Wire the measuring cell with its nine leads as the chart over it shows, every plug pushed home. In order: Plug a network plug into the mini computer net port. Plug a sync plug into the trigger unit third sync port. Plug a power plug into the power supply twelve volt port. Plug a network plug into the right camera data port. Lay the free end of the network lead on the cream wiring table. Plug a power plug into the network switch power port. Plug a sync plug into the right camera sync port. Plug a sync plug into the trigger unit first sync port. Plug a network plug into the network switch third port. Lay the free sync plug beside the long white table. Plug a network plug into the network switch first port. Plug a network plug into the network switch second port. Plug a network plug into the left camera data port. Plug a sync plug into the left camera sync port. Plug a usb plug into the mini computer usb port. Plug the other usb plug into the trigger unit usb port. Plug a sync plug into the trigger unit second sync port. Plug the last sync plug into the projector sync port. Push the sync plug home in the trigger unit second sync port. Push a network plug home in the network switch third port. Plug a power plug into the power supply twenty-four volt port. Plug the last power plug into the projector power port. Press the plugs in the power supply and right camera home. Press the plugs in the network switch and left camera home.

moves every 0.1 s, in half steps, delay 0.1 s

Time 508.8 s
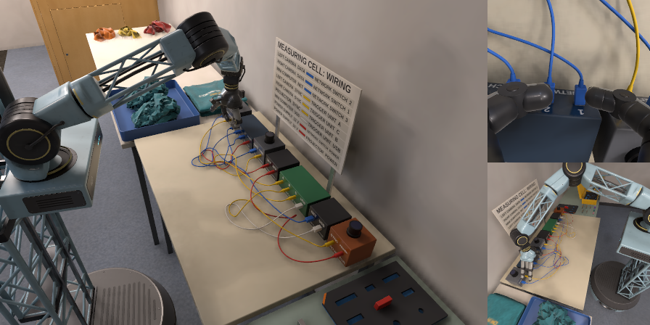C539 R487710584496600503450495587031t500472658i530624657m500527661r470623659e473583483

R495510509
hold
hold
hold
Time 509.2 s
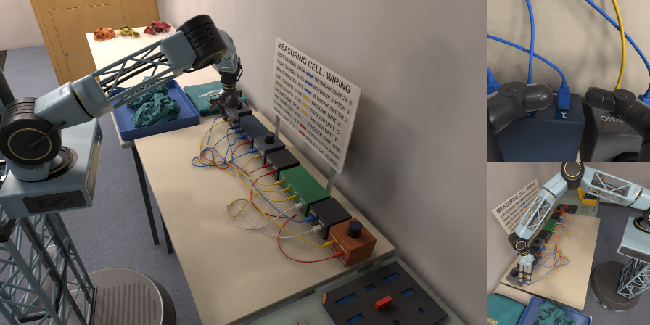C539 R485712588496600504450495587032t500472658i530624657m500527661r470623659e472585486

R500502500t500504500m500498500r500502498
R502508501t500507500m500494500
R502516501
R504522501t500504500m500494500
